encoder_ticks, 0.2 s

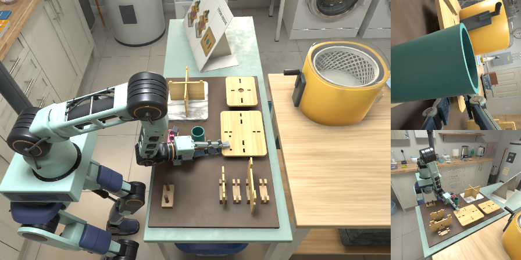R joints 1 63 13 135 -7 -90 76, 551 135 48, 93 26 -26, 25 7 97, 22. Torso joints 329. Base. Camera 515 -478 953, -6 61 -79, 100 3 -5
2063,2766,2196,3580,1966,1019,2912,22,329,0,0,2048

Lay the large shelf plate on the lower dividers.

2059,2765,2201,3566,1980,1035,2908,22,329,0,0,2048
